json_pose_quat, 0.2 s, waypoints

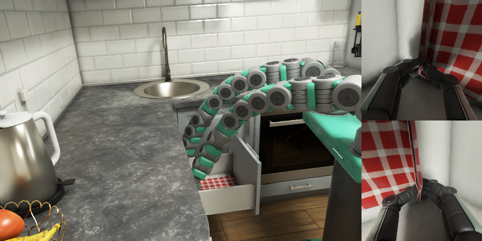R 806 -280 434, 36 10 -93, 92 13 37, 0, tips 0 -10 146, 12 5 147, -12 6 147. L 757 -69 434, 48 12 -87, -83 -25 -50, 0, tips 0 6 146, 12 -9 147, -12 -8 147. Camera 598 1085 1324, 11 -93 -36, -99 -9 -6
{"right": {"position": [0.806, -0.280, 0.434], "rotation": [0.107, 0.640, 0.744, 0.158], "gripper": 0.000, "thumb": [0.000, -0.010, 0.146], "index": [0.012, 0.005, 0.147], "middle": [-0.012, 0.006, 0.147]}, "left": {"position": [0.757, -0.069, 0.434], "rotation": [0.199, -0.773, 0.580, -0.165], "gripper": 0.000, "thumb": [0.000, 0.006, 0.146], "index": [0.012, -0.009, 0.147], "middle": [-0.012, -0.008, 0.147]}}

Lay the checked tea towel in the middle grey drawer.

{"right": {"gripper": 0.023, "thumb": [0.000, -0.021, 0.146], "index": [0.012, 0.020, 0.146], "middle": [-0.012, 0.020, 0.147]}, "left": {"position": [0.757, -0.068, 0.434], "rotation": [0.197, -0.773, 0.581, -0.163], "gripper": 0.023, "thumb": [0.000, 0.020, 0.145], "index": [0.012, -0.019, 0.146], "middle": [-0.012, -0.020, 0.147]}}
